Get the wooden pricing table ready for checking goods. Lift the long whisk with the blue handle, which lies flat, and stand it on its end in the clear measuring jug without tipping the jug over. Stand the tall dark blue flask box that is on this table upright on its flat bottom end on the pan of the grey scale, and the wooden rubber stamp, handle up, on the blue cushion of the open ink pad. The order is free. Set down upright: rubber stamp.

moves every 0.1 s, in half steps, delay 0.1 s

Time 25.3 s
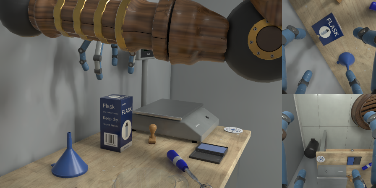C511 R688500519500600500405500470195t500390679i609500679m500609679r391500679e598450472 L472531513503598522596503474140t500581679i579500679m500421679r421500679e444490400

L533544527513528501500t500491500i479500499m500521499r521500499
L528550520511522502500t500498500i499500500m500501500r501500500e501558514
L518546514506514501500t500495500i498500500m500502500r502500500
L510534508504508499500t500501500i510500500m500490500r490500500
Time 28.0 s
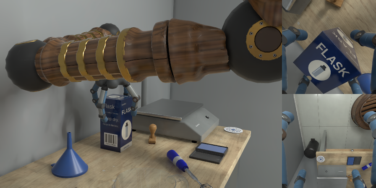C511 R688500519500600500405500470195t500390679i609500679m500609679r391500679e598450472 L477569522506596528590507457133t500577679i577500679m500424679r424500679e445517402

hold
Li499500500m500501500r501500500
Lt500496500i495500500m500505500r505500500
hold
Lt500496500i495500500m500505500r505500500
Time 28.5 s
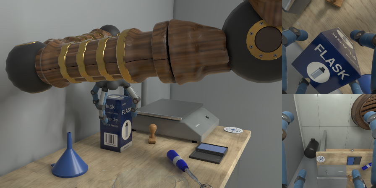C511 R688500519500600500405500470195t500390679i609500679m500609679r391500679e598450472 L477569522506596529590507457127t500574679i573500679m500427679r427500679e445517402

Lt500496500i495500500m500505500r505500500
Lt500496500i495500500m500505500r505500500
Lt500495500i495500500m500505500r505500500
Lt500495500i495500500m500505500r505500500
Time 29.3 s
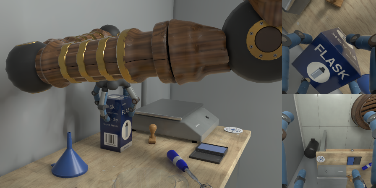C511 R688500519500600500405500470195t500390679i609500679m500609679r391500679e598450472 L477569522506596529590507457106t500563679i562500679m500438679r438500679e445517402

Lt500494500i495500500m500505500r505500500
Lt500494500i495500500m500505500r505500500
Lt500494500i495500500m500505500r505500500
Lt500494500i495500500m500505500r505500500
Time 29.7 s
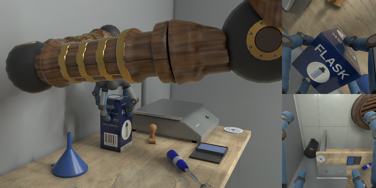C511 R688500519500600500405500470195t500390679i609500679m500609679r391500679e598450472 L477569522506596529590507457093t500556679i557500679m500443679r443500679e445517402

Lt500499500i495500500m500505500r505500500
Lt500500499i500500499m500505500r501500500
Lm500505500
Lm500505500
Lt500495499i494500499m500505499r506500499
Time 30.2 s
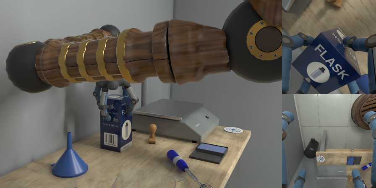C511 R688500519500600500405500470195t500390679i609500679m500609679r391500679e598450472 L477569522506596529590507457086t500556679i556500678m500449679r445500679e445517402

Lt500488497i484500497m500513496r516500496
Lt500482496i476500494m500521493r524500493
Lt500482495i475500493m500523492r526500492
Lm500523492r525500492
hold
Li477501493
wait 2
L501476498e502484508
L503452497e500470508
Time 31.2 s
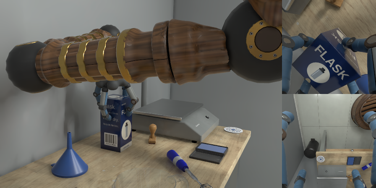C511 R688500519500600500405500470195t500390679i609500679m500609679r391500679e598450472 L477569522506596528590507457083t500553679i554500678m500451678r447500679e445516402

L503424497e501460514
L505404497e502452516
L506392499e505444519
Re500506502 L509396502e508442523
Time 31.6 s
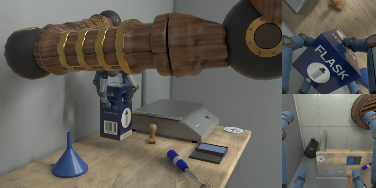C511 R688500519500600500405500470195t500390679i609500679m500609679r391500679e598449472 L477552522506596529590507457083t500553679i554500678m500451678r447500679e445505404

L523402517e518444541
L542414535e531448560
L563438555e541456574
L576468566e549474581
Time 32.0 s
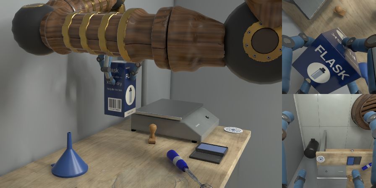C511 R688500519500600500405500470195t500390679i609500679m500609679r391500679e598450472 L483532528506596528590507457083t500553679i554500678m500451678r447500679e450494414

L581488569e555486583
L581498569e561490582
L579496569e565490579
L579492569e568492576
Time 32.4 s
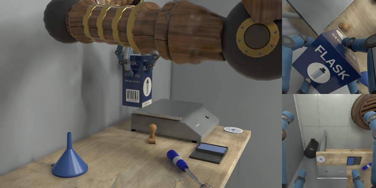C511 R688500519500600500405500470195t500390679i609500679m500609679r391500679e598450472 L500530544506596528590506457083t500553679i554500678m500451678r447500679e463490432

L578494567e574492577
L580498567e580494573
L581498569e585494570
L581496569e590490566
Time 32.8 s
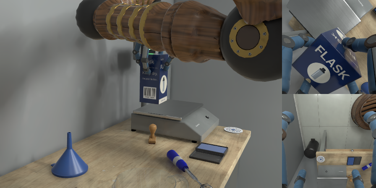C511 R688500519500600500405500470195t500390679i609500679m500609679r391500679e598450472 L517530560507596527590506457083t500553679i554500678m500451678r447500679e480488447

L576500568e595494561
L571508565e598500556
L560520551
L546532536
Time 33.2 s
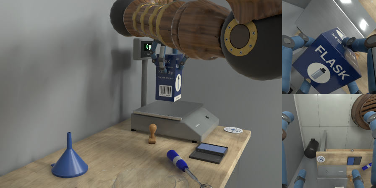C511 R688500519500600500405500470195t500390679i609500679m500609679r391500679e598450472 L534531575507596527590506457083t500553679i554500678m500451678r447500679e499487459

L526534520
L508530506
L500514498
hold
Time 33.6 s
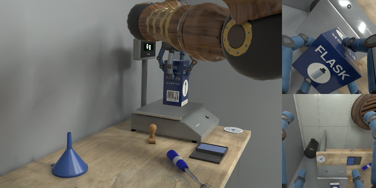C511 R689500519500600500405500470195t500390679i609500679m500609679r391500679e598450472 L539538580506596528590507457083t500553679i554500678m500451678r447500679e503490461

hold
hold
hold
hold
L499498496
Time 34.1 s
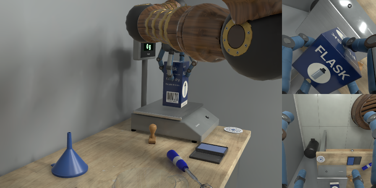C511 R688500519500600500405500470195t500390679i609500679m500609679r391500679e598450472 L539539580506596529590507457083t500553679i554500678m500451678r447500679e503491461

L499498494
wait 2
L499496496
hold
L499498496
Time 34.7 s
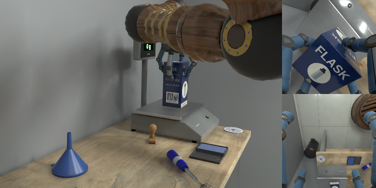C511 R688500519500600500405500470195t500390679i609500679m500609679r391500679e598450472 L538539579506596529590507457083t500553679i554500678m500451678r447500679e503491461

L499504496
L499506496
L501506498
L501506498
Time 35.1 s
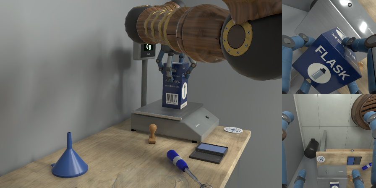C511 R688500519500600500405500470195t500390679i609500679m500609679r391500679e598450472 L538541580506596528590507457083t500553679i553500678m500451678r447500679e502492461

L501506496
L499506496
L499506496
L499506496
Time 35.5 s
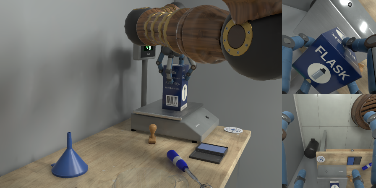C511 R688500519500600500405500470195t500390679i609500679m500609679r391500679e598450472 L538543580506596529590507457083t500553678i554500678m500451678r447500678e502493461

L501496496
hold
hold
hold
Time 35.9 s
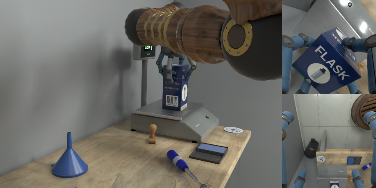C511 R688500519500600500405500470195t500390679i609500679m500609679r391500679e598450472 L538543580506596528590507457083t500553678i554500678m500451678r447500678e502493461

hold
hold
L500498498t500492498i488501498m500512497r512500497
Lt500499500i499500500m500501500r501500500
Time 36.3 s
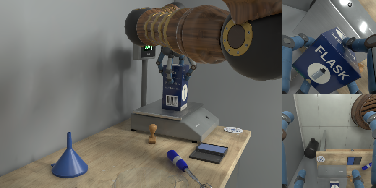C511 R688500519500600500405500470195t500390679i609500679m500609679r391500679e598450472 L538543580506596528590507457083t500553678i554500678m500450678r447500678e502493461

Lt500501500i501500500m500499500r499500500
Lt500501500i501500500m500499500r499500500
Lt500502500i501500500m500499500r498500500
Lt500502500i502500500m500498500r498500500
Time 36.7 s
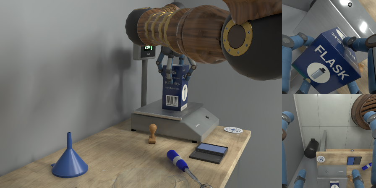C511 R688500519500600500405500470195t500390679i609500679m500609679r391500679e598450472 L538542580506596528590507457088t500556679i556500679m500448679r445500679e503493461

Lt500509500i509500500m500488500r491500500
Lt500514500i516500499m500482499r486500500
Lt500517500i523500499m500480500r483500500
Lt500511500i514500500r487500500
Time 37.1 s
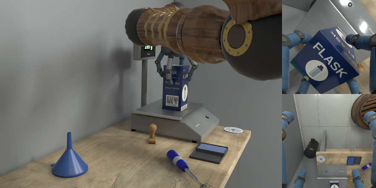C511 R688500519500600500405500470195t500390679i609500679m500609679r391500679e598450472 L538542580506596529590507457117t500569679i571500678m500432679r432500679e502493461

Li505500500
Li498500500
hold
hold
L501480494
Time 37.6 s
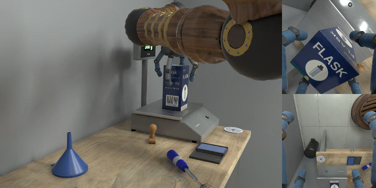C511 R688500519500600500405500470195t500390679i609500679m500609679r391500679e598450472 L538543580506596529590507457129t500575679i576500678m500426679r425500679e502493461

L500458490
L499430486
L496412483
L496402483e518446500
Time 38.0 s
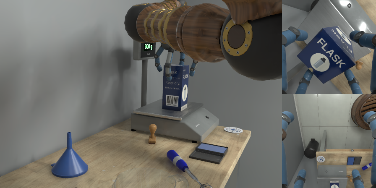C511 R688500519500600500405500470195t500390679i609500679m500609679r391500679e598450472 L538531578506596529590507457129t500575679i576500678m500426679r425500679e502487460

L497404480e518444498
L504426464500506502500
L511458446503512503500
L511502429505518503500
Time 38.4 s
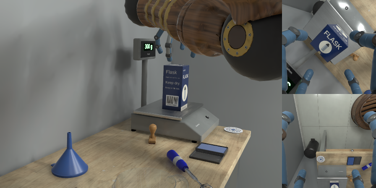C511 R689500519500600500405500470195t500390679i609500679m500609679r391500679e598450472 L539514572506595529588509454129t500575679i576500678m500425679r425500679e498479457

L511538419505526503500e421538464
L504558417505530503500e420550460
L500562418505532505500e426552456
L490564424505532505500e431554453
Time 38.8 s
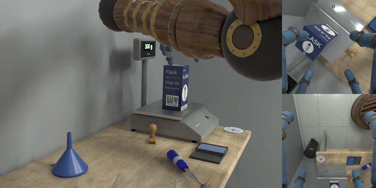C511 R688500519500600500405500470195t500390679i609500679m500609679r391500679e598450472 L540522555508594533578515439129t500575679i576500678m500425679r425500679e479487446

L477566430503534505500e434556448
L460566438505534505500
L446566447505534505500
L435566460503532503500
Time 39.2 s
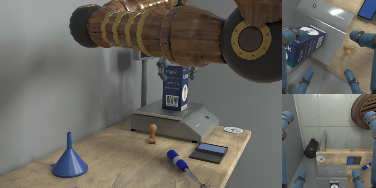C511 R688500519500600500405500470195t500390679i609500679m500609679r391500679e598450472 L534536541512593536559522422129t500575679i576500678m500425679r425500679e464500433

L427564472505530503500e456552445
L427564481505526505500
L433564488503522505500
L451572493502516501500
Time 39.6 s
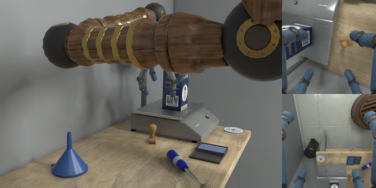C511 R688500519500600500405500470195t500390679i609500679m500609679r391500679e598450472 L518551536517592536540527412129t500575679i576500678m500425679r425500679e455511421

L468578497502508501500e493546479
L487576497500504502500
L497564497
L500548498
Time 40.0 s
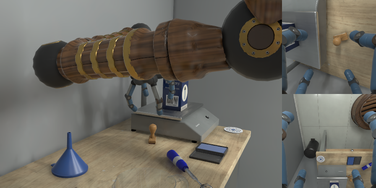C511 R688500519500600500405500470195t500390679i609500679m500609679r391500679e598450472 L512568536519591536533528410129t500575679i576500678m500425679r425500679e454521417

L500532498
L501516498
hold
hold
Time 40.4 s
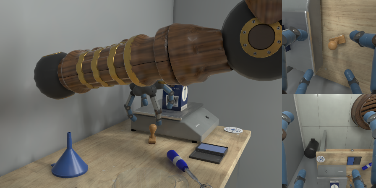C511 R688500519500600500405500470195t500390679i609500679m500609679r391500679e598450472 L511574536519591536533528410129t500575679i576500678m500425679r425500679e454524416

hold
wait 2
L504496501
hold
hold
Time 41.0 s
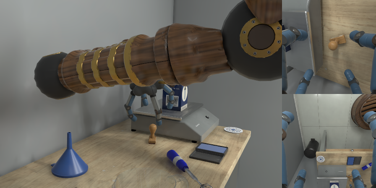C511 R688500519500600500405500470195t500390679i609500679m500609679r391500679e598450472 L512574536518591536533528410129t500575679i576500678m500425679r425500679e454523417

hold
L504514499t500495500i494500500m500505500r505500500e503502503
L505532503t500489500i489500500m500510500r511500500
L506546507t500488500i488500500m500512500r512500500
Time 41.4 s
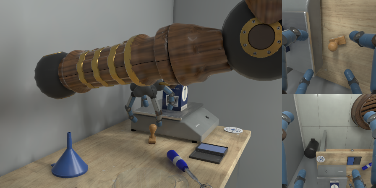C511 R688500519500600500405500470195t500390679i609500679m500609679r391500679e598450472 L512577536518591536534528410121t500570679i571500678m500429679r429500679e455524417

L508556508t500488500i488500500m500512500r512500500
L508550508t500488500i488500500m500512500r512500500
L508540506t500488500i488500500m500512500r512500500
L505528503t500488500i489500500m500513500r512500500e508512506
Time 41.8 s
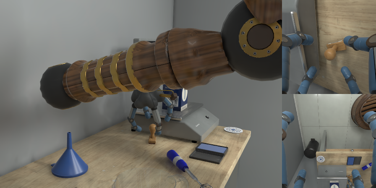C511 R688500519500600500405500470195t500390679i609500679m500609679r391500679e598450472 L513589539519592536533528410091t500554679i557500679m500444679r444500679e457531418

L504520501t500488500i489500500m500513500r512500500
Lt500493500i489500500m500512500r512500500
Lt500495500i490500501m500506500r505500500
L501498498t500497500i496500500m500504499r505500500
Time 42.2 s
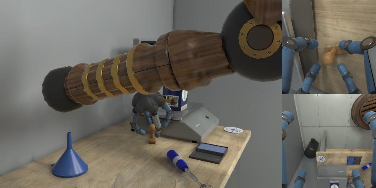C511 R688500519500600500405500470195t500390679i609500679m500609679r391500679e598450472 L514591539519591536533528410066t500543679i544500679m500457679r457500679e458532418

Lt500499500m500502500r502500500
Lt500496499i495500498m500508498r507500498
Lt500499500i498500500m500501500r501500500
Lt500497499i496500499m500503499r504500499
Lt500497501i498500501m500503501r503500501
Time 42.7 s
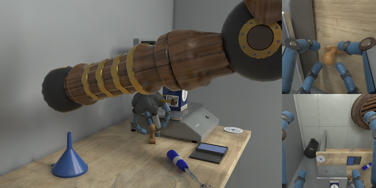C511 R688500519500600500405500470195t500390679i609500679m500609679r391500679e598450472 L514591539518591536534528410058t500539678i539500678m500462678r461500678e458532418

Lt500496501i496500501
Lt500496501m500504501r503500501
Lt500494500i495500500m500505500r505500500
Lt500494500i494500500m500506500r505500500
Lt500494500i494500500m500506500r506500500
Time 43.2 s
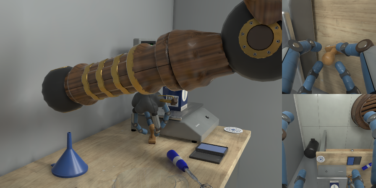C511 R688500519500600500405500470195t500390679i609500679m500609679r391500679e598450472 L514591539518591536534528410047t500533679i535500679m500467679r466500679e458532418

Lt500494500i494500500m500506500r505500500
Lt500494500i494500500m500506500r506500500
Lt500494500i494500500m500506500r506500500
Lt500494500i494500500m500506500r506500500
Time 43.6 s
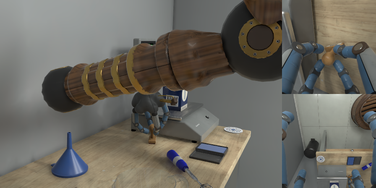C511 R688500519500600500405500470195t500390679i609500679m500609679r391500679e598450472 L514591539518591536534528410032t500526679i528500679m500474679r472500679e458532418

Lt500494499i494500499m500507499r506500499
Lt500498499i494500499m500502499r506500499
Li494500500r501500500
Lt500495498i496500498m500507497r505500498
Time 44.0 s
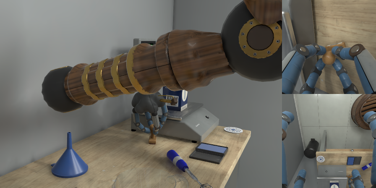C511 R688500519500600500405500470195t500390679i609500679m500609679r391500679e598450472 L514591539518591536534529410027t500523679i522500680m500476680r476500680e458532418

Lt500491496i491500495m500513494r510500495
Lt500489495i488500492m500516492r515500492
Lt500491496i490500495m500513494r512500494
Lm499513494
hold
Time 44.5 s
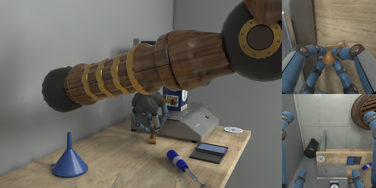C511 R688500519500600500405500470195t500390679i609500679m500609679r391500679e598450472 L514591539518591536534528410024t500521679i522500679m501477679r477500679e458532418

hold
L502478500500498500500
L504456501500492500500
L512444497500480500500i489500495r512501494
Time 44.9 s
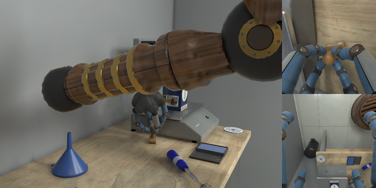C511 R688500519500600500405500470195t500390679i609500679m500609679r391500679e598450472 L513588539518591536535528411024t500521679i522500679m500477679r477500679e457530419

L522442490500470500500t500491495i489500494m499514493e501470514
L534448486500466502500t500490495i488500494m499515493r514501493
L545462481500464502500t500489494i486500492m499517492r515500492
L559476473500462500500r516500492
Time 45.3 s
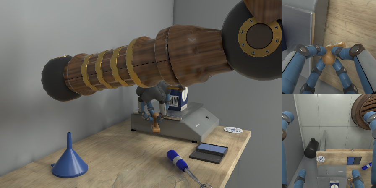C511 R688500519500600500405500470195t500390679i609500679m500609679r391500679e598450472 L519577537509591539554529421024t500521679i522500679m500477679r477500679e458525422

L569484469500462500500
L578492466500464500500e530500540
L583498467500464500500e539498548
L582498465500464500500
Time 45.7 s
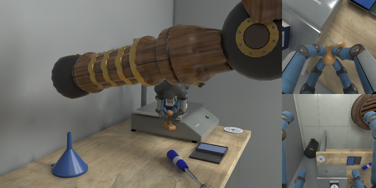C511 R688500519500600500405500470195t500390679i609500679m500609679r391500679e598450472 L533575530498591541575529440024t500521679i521500678m500478680r477500679e464525430

L582496464500464500500
L582498465498462500500e562506559
L581502470498462500500e569506561
L581506470500464502500e574512558
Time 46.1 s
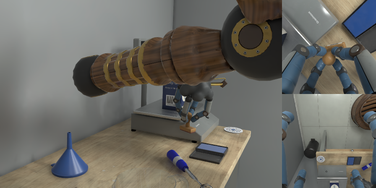C511 R688500519500600500405500470195t500390679i609500679m500609679r391500679e598450472 L551575523486591538589528464024t500521679i521500678m500478680r477500679e477526442

L579510468500466500500e574516552
L569520471500470500500
L554530476500476500500
L531532484500484500500
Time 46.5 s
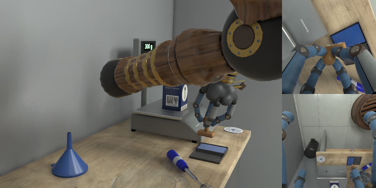C511 R689500519500600500405500470195t500390679i609500679m500609679r391500679e598450472 L567578517477591534595529487024t500521679i521500678m500478680r477500679e491531451

L513530493
L503516497
L501504496500500500500
L499498496
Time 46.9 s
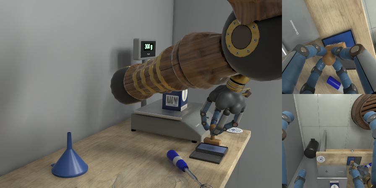C511 R688500519500600500405500470195t500390679i609500679m500609679r391500679e598450472 L570584516475591533595529492024t500521679i521500678m500478680r477500679e493534451

hold
hold
Li487501493r516500491
hold
L497500497
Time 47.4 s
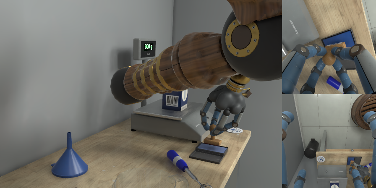C511 R688500519500600500405500470195t500390679i609500679m500609679r391500679e598450472 L570584516475591533595529492024t500521679i521500678m500478680r477500679e493534451

hold
hold
hold
L501500498
L503504497e502498501
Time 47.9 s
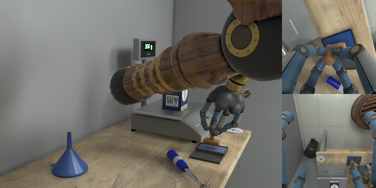C511 R688500519500600500405500470195t500390679i609500679m500609679r391500679e598450472 L569584516475591533595529492024t500521679i522500678m500478680r478500679e493534451

L503508497e502498501
L501508498
L503510497
L504510499
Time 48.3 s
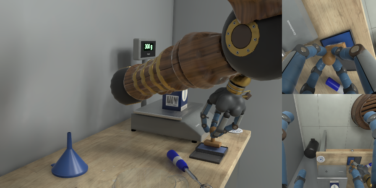C511 R688500519500600500405500470195t500390679i609500679m500609679r391500679e598450472 L570586516475591533595529492024t500521679i522500678m500478680r478500679e493535451

L504508499
L501508498
L499508496
L500508498
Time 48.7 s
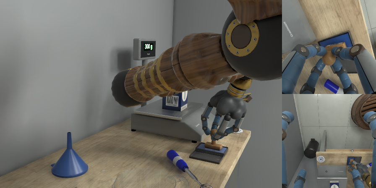C511 R688500519500600500405500470195t500390679i609500679m500609679r391500679e598450472 L571588516475591533595529492024t500521679i522500678m501478679r478499678e494536450

L500498498
hold
hold
hold
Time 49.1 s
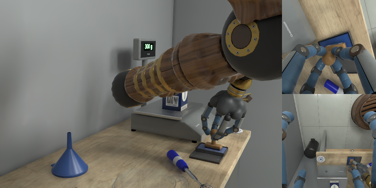C511 R688500519500600500405500470195t500390679i609500679m500609679r391500679e598450472 L571588516475591533595529492024t500521679i522500678m501478680r478499678e494536451

hold
Lm499517491r515501492
Lt500495498i493500497m499509496r508501497
Lt500499500i499500500m500501500r501500500
Lt500501500i501500500m500499500r499500500
Lt500501500i502500500m500498500r499500500
Lt500502499i502500499m500498499r498500499
Lt500503499i503500499m500497499r497500499
Lt500509499i508500499m500492499r491500499
